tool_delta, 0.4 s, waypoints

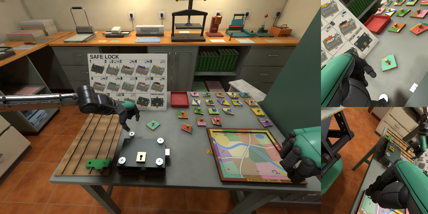R 287 307 124, 0 100 0, -100 0 8, 0, tips 15 51 122, 23 47 124, 5 40 119, -10 41 63, -21 39 57. L -122 418 383, 13 99 -3, -48 4 -88, 30, tips 15 -16 124, 15 -78 126, 6 -43 74, -10 -40 66, -21 -39 59. Base. Head 6 34. Camera 1309, -1 65 76, 100 1 0

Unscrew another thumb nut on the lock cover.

R499500500t501504499i500499499m501506504r500500498l500501498 L515498481494486529504t501503500i500498500m500500500r500499499l499500499 B500500500
